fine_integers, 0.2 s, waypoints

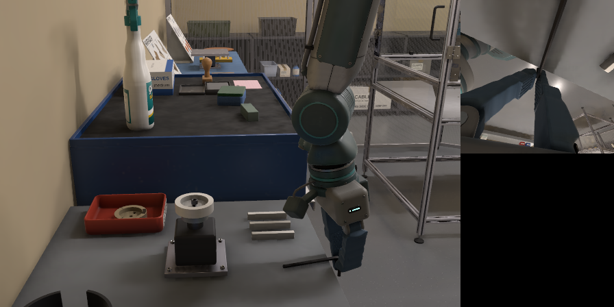R 295 -294 -7, -19 -9 -98, 40 -92 0, 4. Camera 354 342 392, 17 -92 -34, -98 -18 0
29506,-29448,-724,30162,6228,-3137,392

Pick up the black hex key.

30489,-29272,2276,29829,7937,-3240,0
